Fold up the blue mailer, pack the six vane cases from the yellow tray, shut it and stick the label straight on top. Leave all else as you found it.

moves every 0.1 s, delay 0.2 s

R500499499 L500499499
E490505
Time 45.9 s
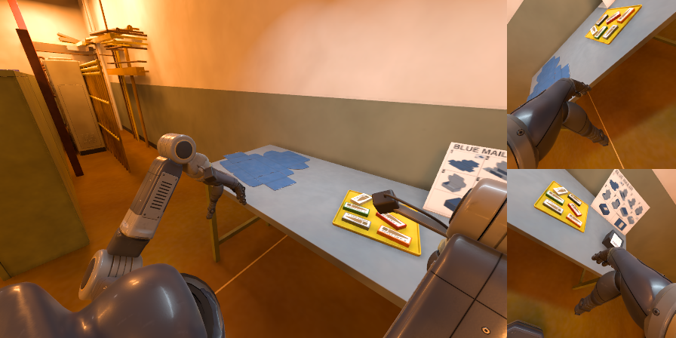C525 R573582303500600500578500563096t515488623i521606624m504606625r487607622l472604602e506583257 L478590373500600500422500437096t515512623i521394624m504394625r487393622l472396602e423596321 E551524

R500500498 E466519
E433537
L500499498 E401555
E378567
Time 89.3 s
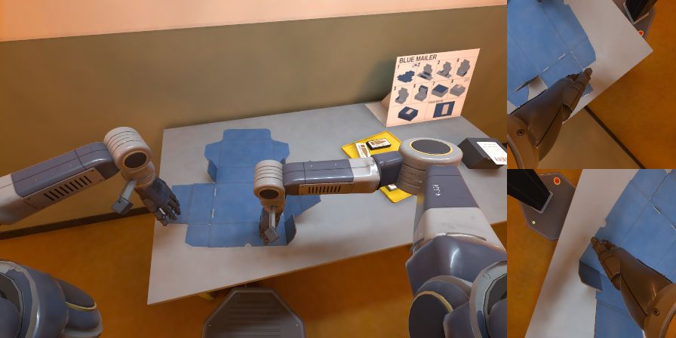C553 R526646304573568496432573504029t555604574i527644597m505652604r482645598l461621588e582578308 L418633306426567492434425492028t556396574i526359600m504347602r483355597l461379588e377570268 E500553

Rm499502498 L504533492
L503520498
Rm498502497
Rl500499500 L500502499m500499500
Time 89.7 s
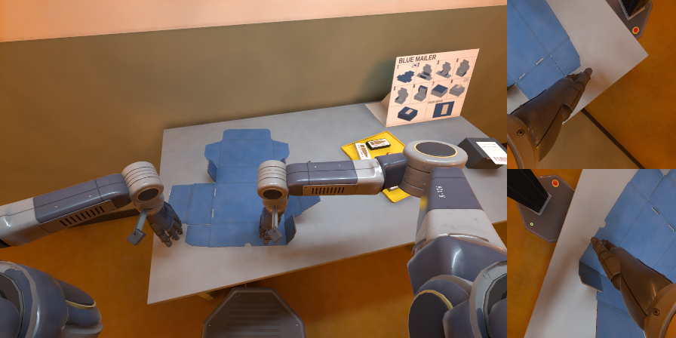C553 R526646304572570496430572504029t555604574i527644597m506652604r482645598l461621588e583578307 L419645301424565491436424492028t556396574i526359600m505348603r483355597l461379588e377576267 E500553

Lm500498498
Rm498503497 L502501500
R501506500m498502498l499504495 L510501500m500498498
R501507500m498503497 L517502501m500497496
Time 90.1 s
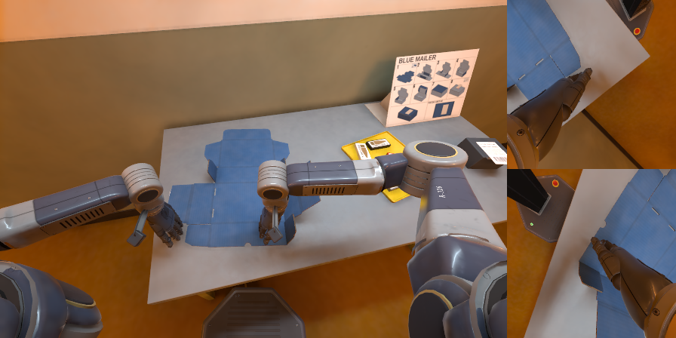C553 R526646304572570496430572504029t555604574i527644597m505652603r482645598l461618591e583578308 L420645301425566491435425492027t556396574i526359600m504349604r483355597l461379588e377576267 E500553

Rm498504495 L512504501500501498500
R502507500m497505494 L503507500500501494500m501495493
Rm497506493 L498509499500500491500m500491489
L497510499500500491500m500489487
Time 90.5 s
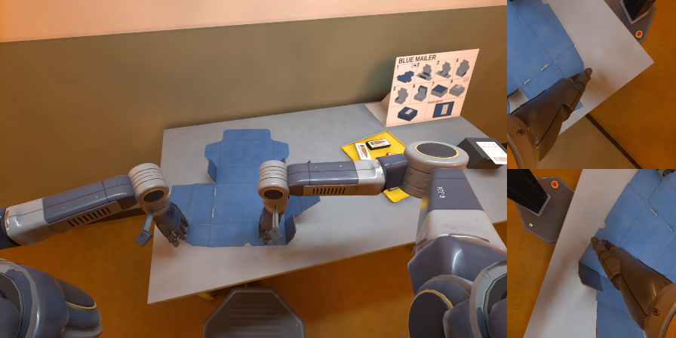C553 R525646304571571497429571504028t555604574i527644597m505651605r482645598l461620588e583578307 L423647301428569492431428492024t556396574i526359600m504354611r483355597l461379588e378579267 E500553

L497510500500501491500m500488485
Rm497507492 L498511500500501491500m501487483
Rm497507491 L499511500500500491500m501487482
L500511500500500492500m500486481
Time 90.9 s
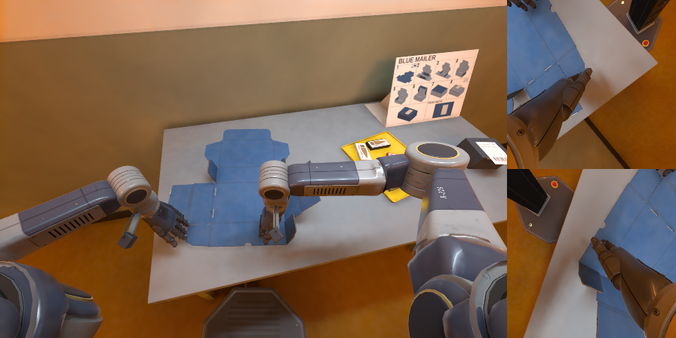C553 R526646304571571497429571504028t555604574i527644597m505651605r482645598l461621588e584578308 L422650301440580494421440490024t556396574i526359600m505355612r483355597l461379588e375580255 E500553

L500512499500501492500m500483477
Rm497508490 L500512499500501492500m499483480
Rm497508489 L500511500500501492500m499483480
L501511500500501492500m499483480
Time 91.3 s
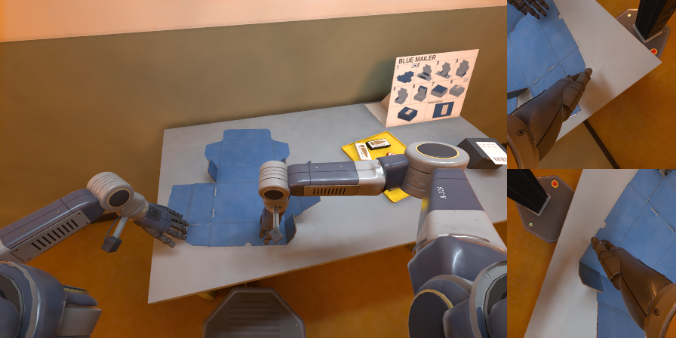C553 R526646304571570497430571504028t555604574i527644597m504651606r482645598l461621588e584578308 L420654301453588495412453489024t556396574i526359600m505355608r483355597l461379588e375582245 E500553

Rm497508488 L502511500500501492500m499483480
Rm497509487 L503510500500501492500m499482479
L503510500500501492500m499482478
Rm497509486 L503510500500501491500m499483479e503506493
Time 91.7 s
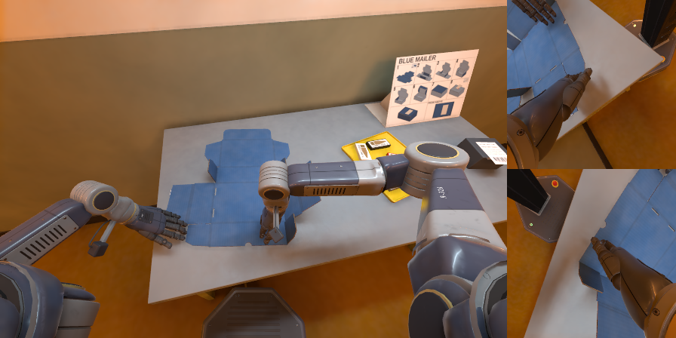C553 R526646304571570496430571504028t555604574i527644597m504651605r482645598l461621588e584578308 L418658301466594497407466488026t556396574i526359600m505352606r483355597l461379588e376585237 E500553

L503509500500501491500
Rm497509485 L504507500500501492500
L511500501500501495500
Rm497509484 L518491501
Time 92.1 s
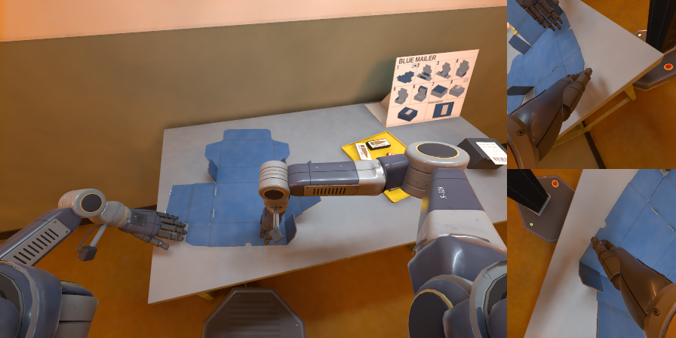C553 R526646304571570497430571504029t555604574i527644597m504652604r482645598l461621588e584578307 L416662300480598498403479488027t556396574i526359600m504349604r483355597l461379588e378588232 E500553

Rm498508485 L520482501
Rm498508488 L517477501500500502500m500498497
L519474501500500504500m500500501
Rm498508492 L524473500499500505500m500501502e493486522
